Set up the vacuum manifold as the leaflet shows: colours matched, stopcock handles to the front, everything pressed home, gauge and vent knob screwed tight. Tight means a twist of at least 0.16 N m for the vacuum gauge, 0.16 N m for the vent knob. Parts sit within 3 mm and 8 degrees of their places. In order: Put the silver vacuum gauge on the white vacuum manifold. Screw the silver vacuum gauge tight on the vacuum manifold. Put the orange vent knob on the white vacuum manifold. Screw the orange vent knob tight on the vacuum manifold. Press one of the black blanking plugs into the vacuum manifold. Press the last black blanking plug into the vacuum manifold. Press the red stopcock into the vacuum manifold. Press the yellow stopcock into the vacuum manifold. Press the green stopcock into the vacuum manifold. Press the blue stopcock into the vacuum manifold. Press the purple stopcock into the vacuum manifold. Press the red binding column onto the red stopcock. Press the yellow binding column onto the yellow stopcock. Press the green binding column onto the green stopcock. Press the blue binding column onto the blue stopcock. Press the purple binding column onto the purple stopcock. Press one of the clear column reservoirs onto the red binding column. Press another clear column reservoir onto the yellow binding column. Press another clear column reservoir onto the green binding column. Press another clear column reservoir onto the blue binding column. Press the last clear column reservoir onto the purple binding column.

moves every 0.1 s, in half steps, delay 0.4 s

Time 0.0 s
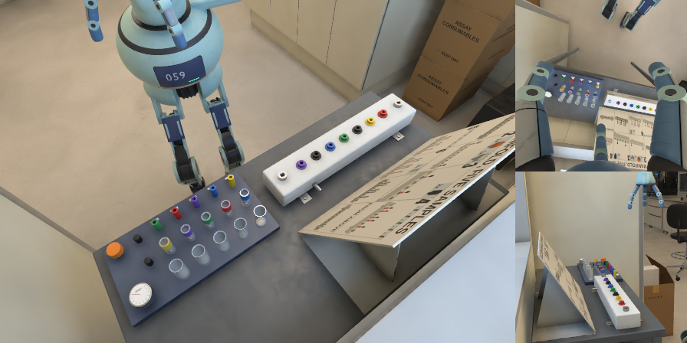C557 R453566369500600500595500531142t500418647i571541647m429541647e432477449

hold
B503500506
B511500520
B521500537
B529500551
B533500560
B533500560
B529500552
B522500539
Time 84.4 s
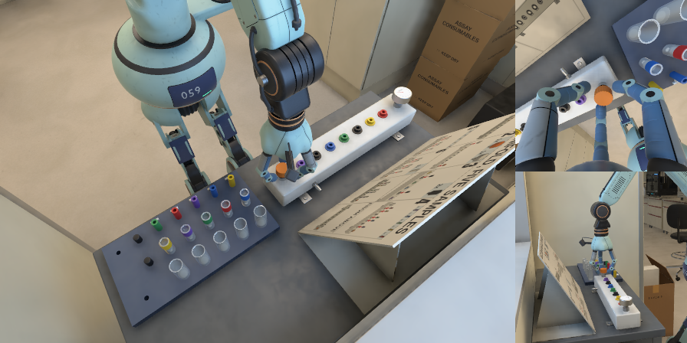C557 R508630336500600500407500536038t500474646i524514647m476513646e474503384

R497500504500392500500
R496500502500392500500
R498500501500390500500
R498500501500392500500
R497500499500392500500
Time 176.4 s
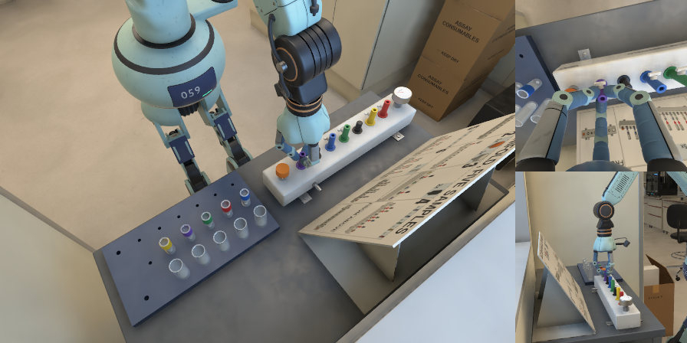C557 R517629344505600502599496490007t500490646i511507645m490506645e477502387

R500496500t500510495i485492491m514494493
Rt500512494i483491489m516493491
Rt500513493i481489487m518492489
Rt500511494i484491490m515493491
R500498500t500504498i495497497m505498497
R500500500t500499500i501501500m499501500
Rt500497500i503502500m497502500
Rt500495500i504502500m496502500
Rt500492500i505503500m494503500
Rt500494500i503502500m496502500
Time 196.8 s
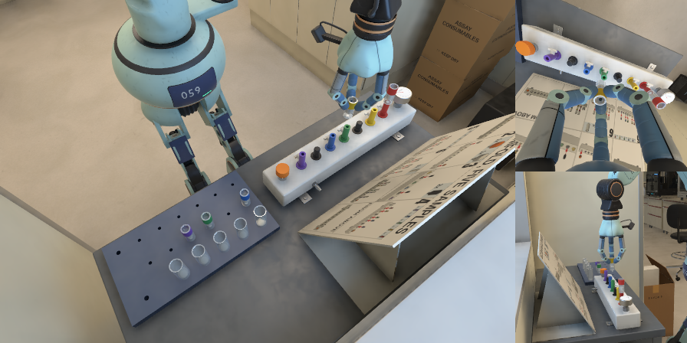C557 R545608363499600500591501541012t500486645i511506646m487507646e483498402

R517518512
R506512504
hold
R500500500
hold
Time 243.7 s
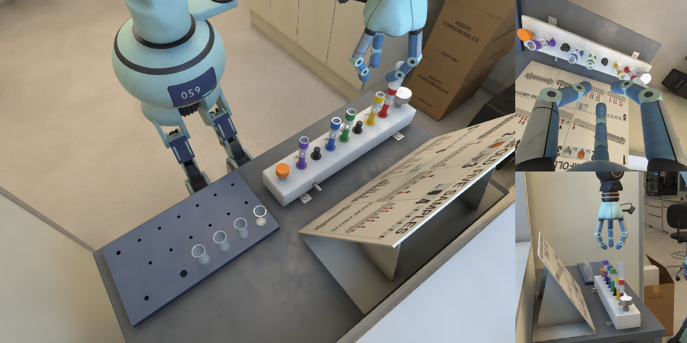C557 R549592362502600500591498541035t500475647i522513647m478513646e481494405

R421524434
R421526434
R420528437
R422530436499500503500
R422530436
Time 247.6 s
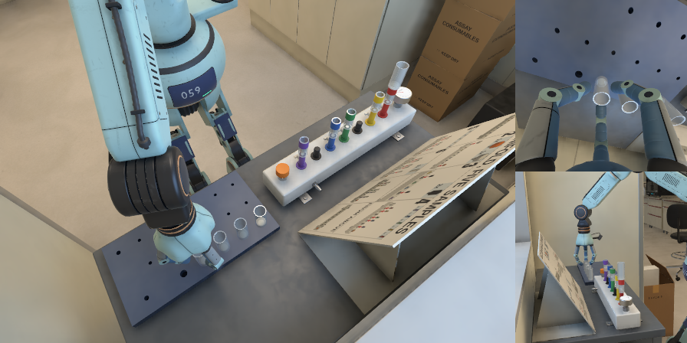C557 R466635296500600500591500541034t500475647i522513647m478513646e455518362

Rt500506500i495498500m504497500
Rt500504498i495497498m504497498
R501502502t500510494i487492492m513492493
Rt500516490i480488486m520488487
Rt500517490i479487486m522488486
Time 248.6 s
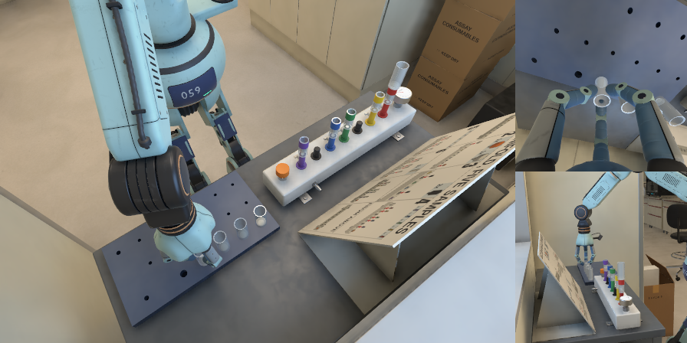C557 R466635296500600500591500541017t500485646i514508646m484510646e455518362

R500466500
R500450500
R504440503
R520432517
R538432533
R556438546
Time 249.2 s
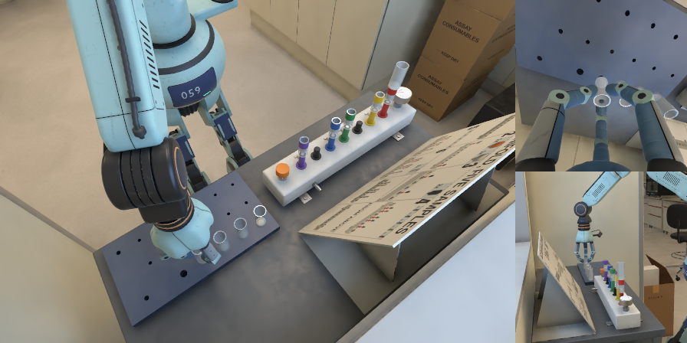C557 R466631296500600500591500541017t500485646i514508646m484510646e455516364

R567452554
R573462558
R576466561
R577470562
R576472565i479490488m521487487
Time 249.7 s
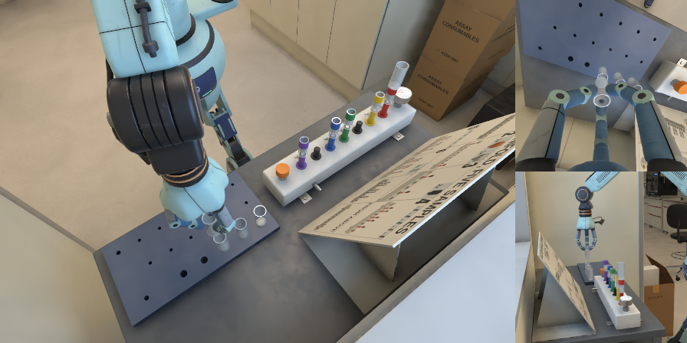C557 R476613304500600499591500541017t500485646i514508646m484510646e457505374

R575474563
R575474563
R577476567
R577478567t500514493i482491490m519489489
R576480565t500516492i480490488m521487487
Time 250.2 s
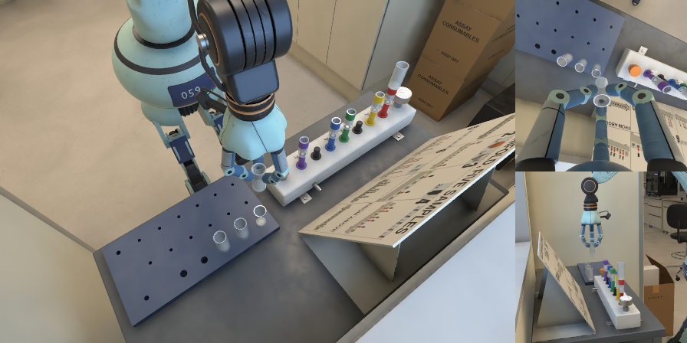C557 R497604321500600499591501541017t500485646i514508646m484509646e463496386

R578480564t500514493i481492489m519488488
R578482564t500516492i480490488m521487487
R578486564t500514493i482492489m520489488
R580488563t500512494i484493491m518490490
R580490563i485493492m517490490
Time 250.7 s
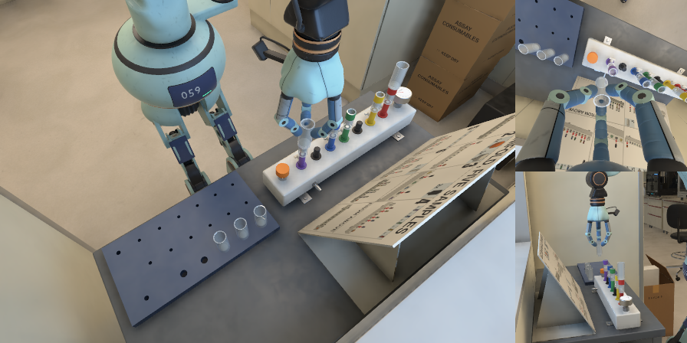C557 R519598339499600499591501541017t500485646i514508646m484509646e469493396

R580492563t500513494i483492491m519489489
R579494566t500511494i485493492m517490490
R572502561t500511495i486494493m516491491
R564508553t500512494i484493491m519490489
R555514544t500514493i482491490m521488488
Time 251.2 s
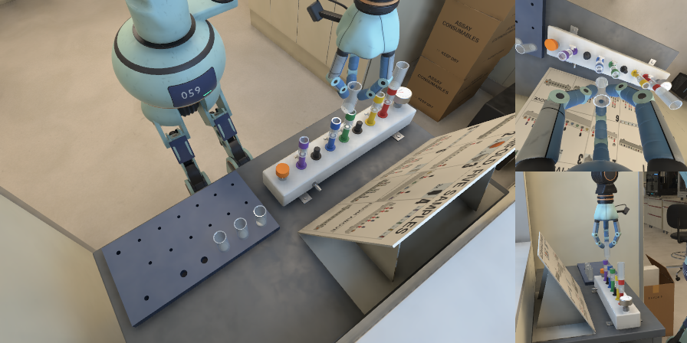C557 R541594357499600499591501541017t500485646i514508646m483509646e477493402

R542520535t500511495i486494493m517491491
R523524520
R511522508
R504512503
hold
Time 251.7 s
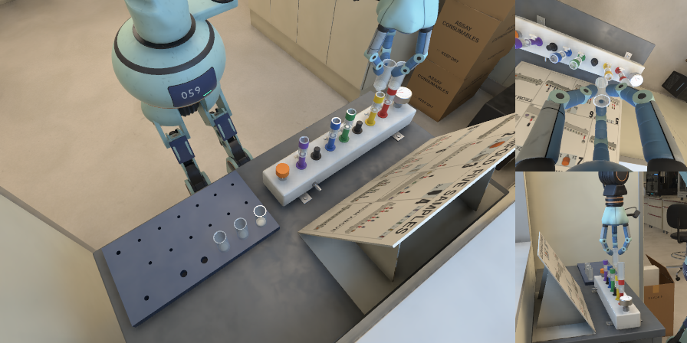C557 R559596372499600500591501541017t500485646i514508646m483509646e487498406

hold
hold
hold
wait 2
R497502499499500498500
R497506499498500496500
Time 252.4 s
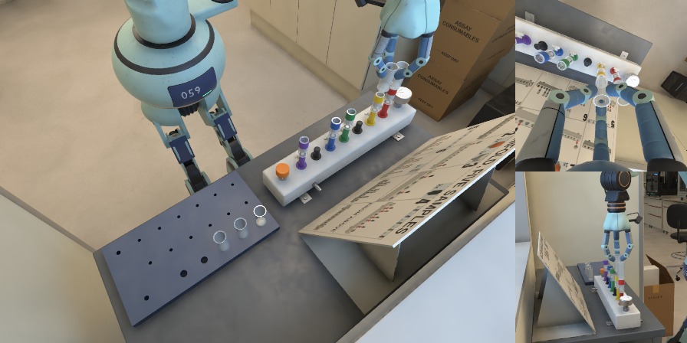C557 R561600374500600500591500541018t500485646i514509646m483510646e490500406

R498508501
R500510500
R500514500
R500518500
R500518500
R500516500
Rt499511495i485494492m518490489
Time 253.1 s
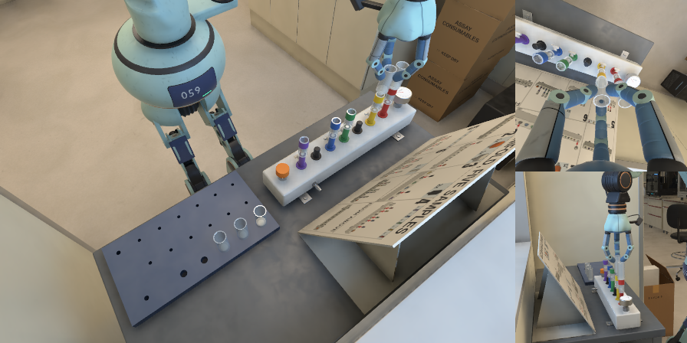C557 R561601374501600499591499541018t500485646i514509646m483510646e489499406

Rt499513494i483492491m520489488
R500506500t499514492i481491489m522488486
R500504500t499515492i480491489m523487486
Rt499515492m522488486
Rt499515493
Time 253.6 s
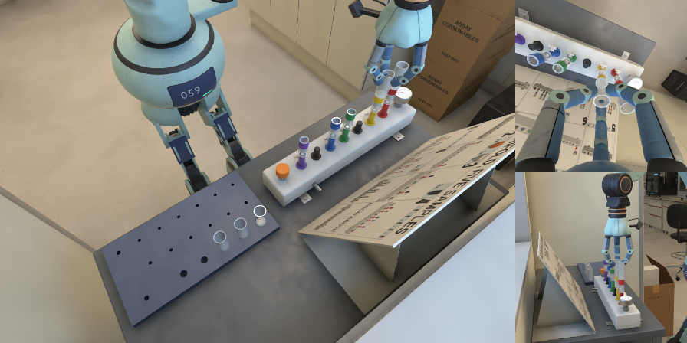C557 R561604374502600499591499541017t500485646i514508646m484509646e490500406

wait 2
R500502500t499508496i489495495m512493494
Rt500500499i499500500m501500500
Rt500498500i502501500m498501500
Rt500496500i503502500m497502500
Rt500491500i506504500m494503500
Rt500491500i507504500m494504500
Ri505502500m498501500
R500496500t500498500
R502482499
R499466498
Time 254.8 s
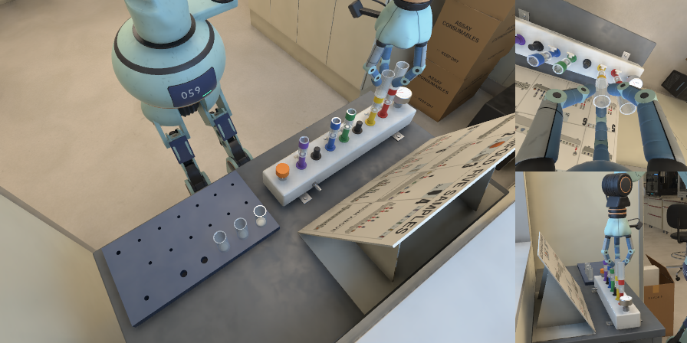C557 R561604374501600499591499541026t500480646i517511646m480512646e490500406

R489452492
R478446482
R454458460
R432478442
R420496432
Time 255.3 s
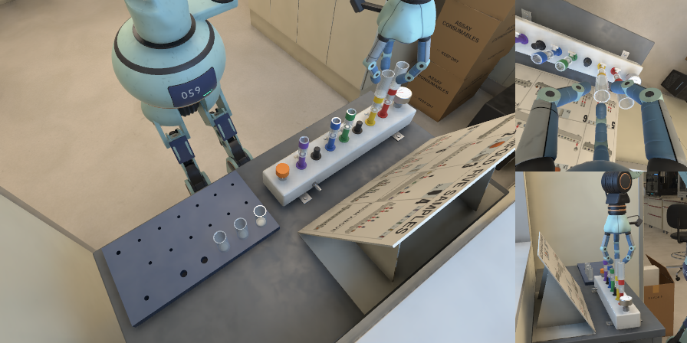C557 R561600373501600499591499541035t500474646i522513646m478513646e489499406

R417508430
R417516431
R420520432499500503500
R419526430
R420530432
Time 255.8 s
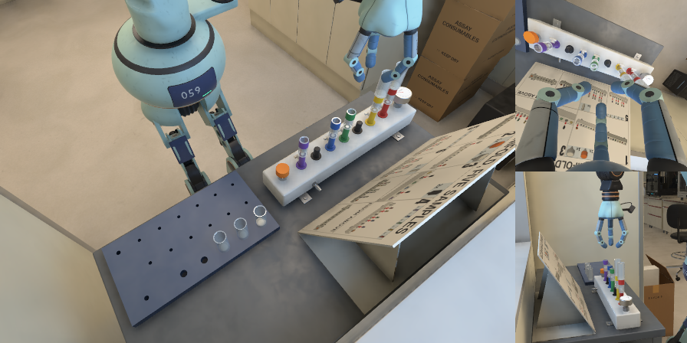C557 R546592361502600499591499541035t500474646i522513646m478513646e478493405

R423532433
R421534434
R421536434
R423538433501500502500
R425540432
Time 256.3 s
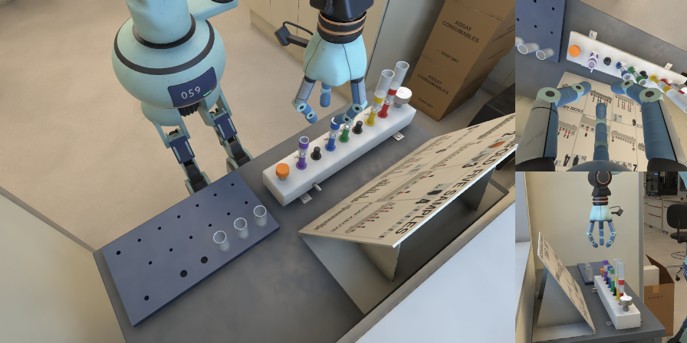C557 R524598343501600500591499541035t500474646i522513646m478513646e471493398

R425540432
R424542435
R425544439
R432544442
R437544448
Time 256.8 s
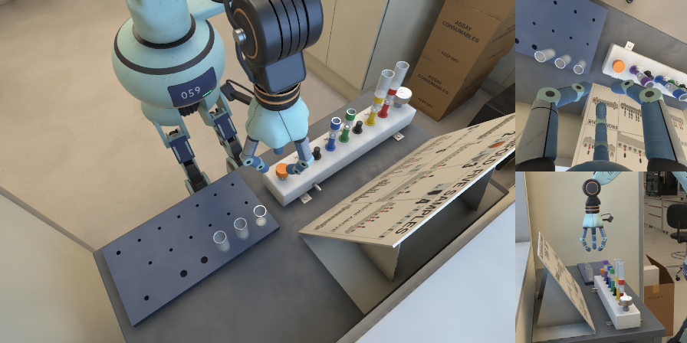C557 R502608324501600501591499541035t500474646i522513646m478513646e466497387

R448542457
R460538468
R474532479
R488526490
R496514497
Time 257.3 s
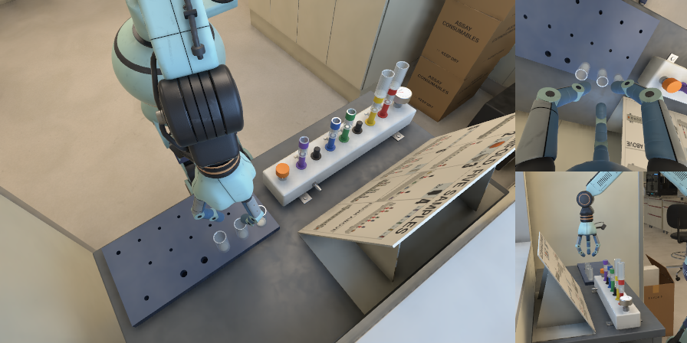C557 R482620307501600501591499541035t500474646i522513646m478513646e460506374

hold
hold
R502500499
hold
R500500500
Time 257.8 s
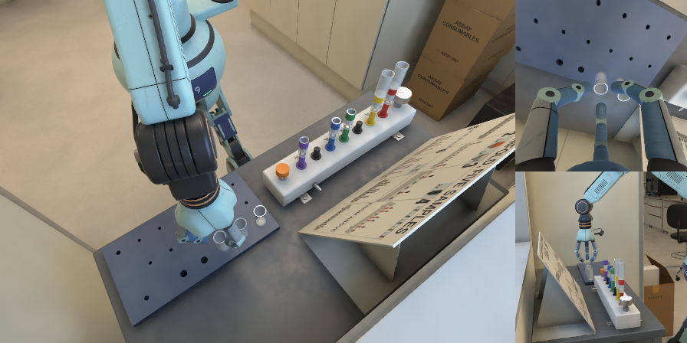C557 R476628302500600500591499541035t500474646i522513646m478513646e459511368

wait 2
R500518500
R499534498
R500536500
R500526500
R500514500
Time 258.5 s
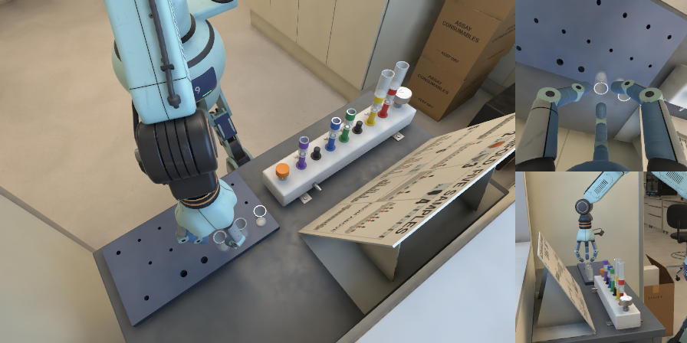C557 R476628302500600500591500541035t500474646i522513646m478513646e459511368

R500506500
hold
hold
Rt500504501i497498501m503498501
hold
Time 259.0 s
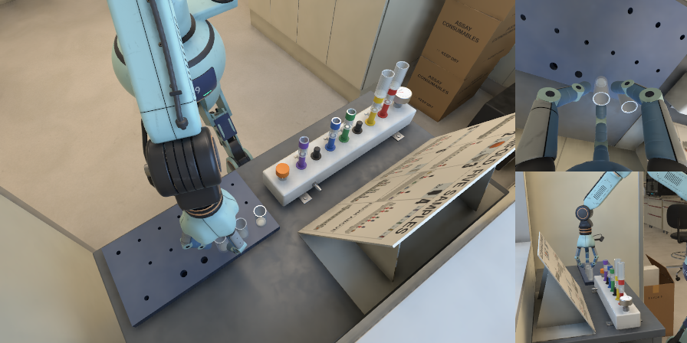C557 R476635302500600500591500541035t500474646i522513646m478513646e460515365

Rt500504500i496498500m504498500
Rt500506500i495497500m505497500
Rt500506500i495497500m505497500
Rt500505500i495498500m505497500
Rt500501499i498499499m501499499
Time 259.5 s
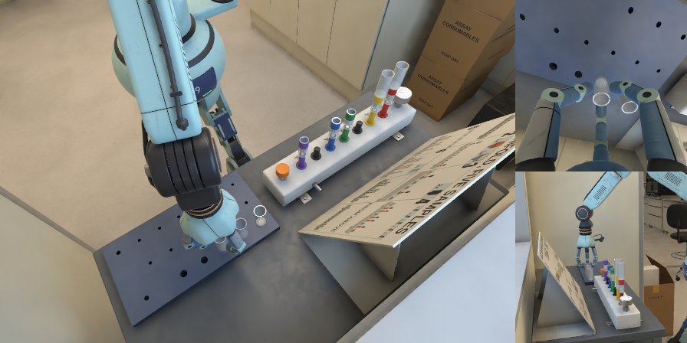C557 R476636302500600500591500541030t500478647i520511647m480511647e460515365

Rt500507496i491495495m509495495
Rt500513493i483490490m517490490
Rt500518491i478488486m522488486
Ri479488487
Rt500516492
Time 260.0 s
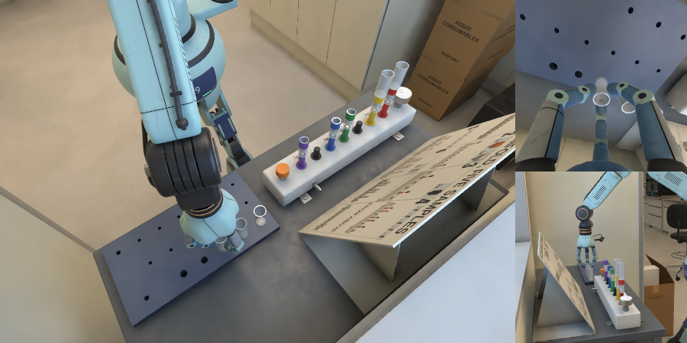C557 R476635302500600500591500541021t500482647i516509647m483509647e460515365

Rm521487487
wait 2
R500484500
R500466500
R501450502
R507438505
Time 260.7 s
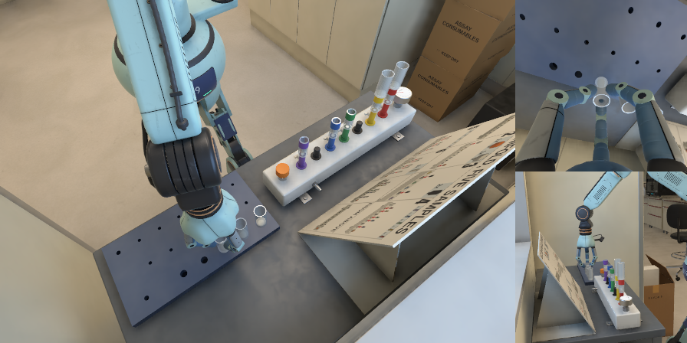C557 R476636302500600500591500541017t500484646i515508646m485509646e460515365

R523432520501500502500
R539428534
R554434547i479490488
R564444558
R570454561
